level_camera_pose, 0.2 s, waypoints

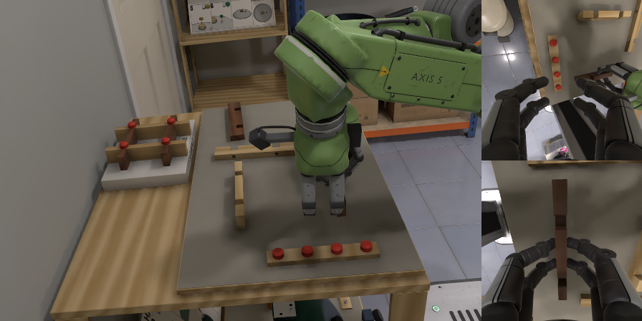R 118 522 759, 1 100 0, -100 1 -1, 9, tips 18 -13 146, 18 12 146, -18 12 146, -18 -13 146. L 73 418 570, 4 93 35, 11 -36 93, 40, tips 18 28 146, 18 -28 147, -18 -28 147, -18 27 147. Base. Camera 606, -6 53 85, 99 11 0
R530630440501600500400501499009t500500500i500500500m500500500r500500500 L518604393504593535511464593040t500500500i500500500m500500500r500500500 B500500500

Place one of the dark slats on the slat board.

R519632443500600500400500499000t500524487i500466479m500466479r500534479
